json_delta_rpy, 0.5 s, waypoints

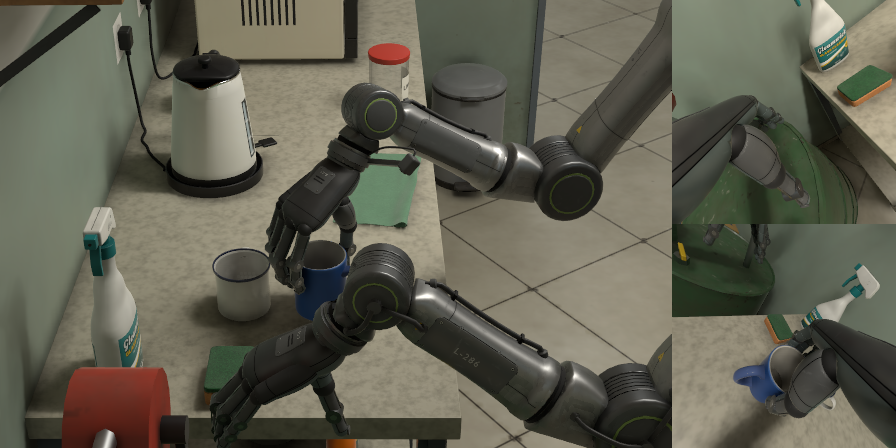R 697 -75 1002, 0 0 -100, 77 64 1, 70, tips 18 11 148, 26 99 149, 5 98 149, -15 91 145, -33 94 130. L 729 267 1012, 0 0 -100, -100 0 0, 114, tips 18 13 147, 25 -124 148, 5 -124 149, -15 -125 145, -33 -123 122. Camera 633 1279 1932, 2 -85 -53, -100 -2 -2

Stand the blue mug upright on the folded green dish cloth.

{"right": {"position": {"x": -45.1, "y": -200.2, "z": 9.6}, "rotation": {"roll": 0.0, "pitch": 0.3, "yaw": 0.1}, "grip": 0.48, "thumb": {"thumb_x": 1.3, "thumb_y": 29.0, "thumb_z": -4.0}, "index": {"index_x": -0.7, "index_y": -17.9, "index_z": -2.0}, "middle": {"middle_x": 0.4, "middle_y": -12.0, "middle_z": -2.0}, "ring": {"ring_x": 0.0, "ring_y": -0.2, "ring_z": 0.0}, "little": {"little_x": 0.1, "little_y": -0.6, "little_z": 0.0}}, "left": {"position": {"x": -0.2, "y": -1.4, "z": 0.5}, "rotation": {"roll": 0.1, "pitch": -0.1, "yaw": 0.0}}}
